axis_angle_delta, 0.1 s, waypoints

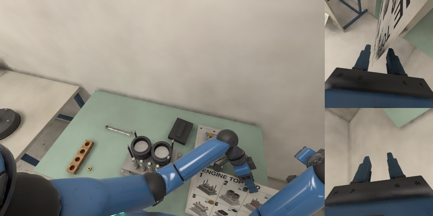R 394 -479 366, 51 -44 -74, 64 76 0, 40. L 301 -313 254, -45 -59 -67, 86 -10 -49, 40. Base. Camera 104 13 924, 61 10 -79, 17 -99 0

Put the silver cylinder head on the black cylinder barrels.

right position: 0.8 1.2 -1.0; rotation: -0.36 0.58 0.73 9.6
left position: 1.0 0.2 2.0; rotation: 0.50 0.79 0.35 0.4
base: 0.0 0.0 0.1
